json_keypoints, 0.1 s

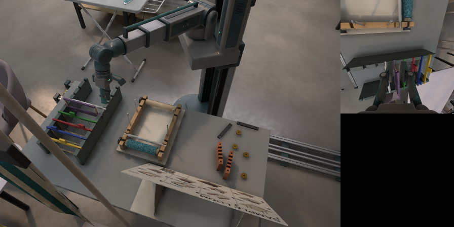R 628 412 233, 13 22 -97, 50 82 26, 21. Base. Camera 491 1188 1109, -13 -58 -81, -97 22 -1
{"arm": {"points": [612.2, 385.1, 349.2, 618.0, 395.2, 228.1, 638.4, 428.6, 238.6]}, "base": [0.0, 0.0, 0.000]}

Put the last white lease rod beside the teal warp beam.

{"arm": {"points": [669.2, 352.6, 342.0, 667.8, 349.5, 220.3, 688.5, 383.9, 225.9]}, "base": [-0.1, 0.1, 0.000]}
